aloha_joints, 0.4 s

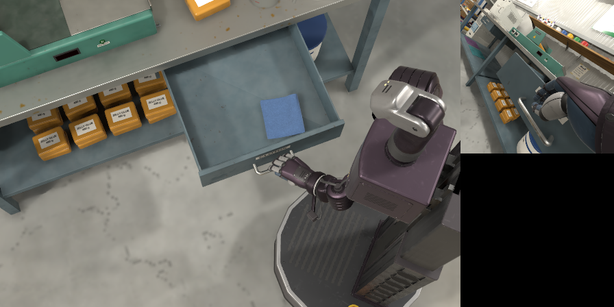R joints -21 11 -54 109 -77 -66 82, 292 -1 774, 50 -9 -86, 85 -15 51, 1, tips 15 44 100, 17 63 105, 3 51 103, -10 56 102, -24 58 91. Torso joints 699. Camera 147 504 2571, 15 -27 -95, -91 -41 -3
[-0.367, 0.190, -0.948, 1.896, -1.349, -1.152, 1.428, 0.01, 0.015, 0.044, 0.100, 0.017, 0.063, 0.105, 0.003, 0.051, 0.103, -0.010, 0.056, 0.102, -0.024, 0.058, 0.091, 0.699]

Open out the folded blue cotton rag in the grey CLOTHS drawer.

[-0.309, 0.378, -0.940, 2.283, -0.888, -1.119, 0.977, 0.24, 0.012, 0.025, 0.104, 0.017, 0.056, 0.105, 0.003, 0.056, 0.105, -0.010, 0.056, 0.102, -0.024, 0.058, 0.091, 0.699]
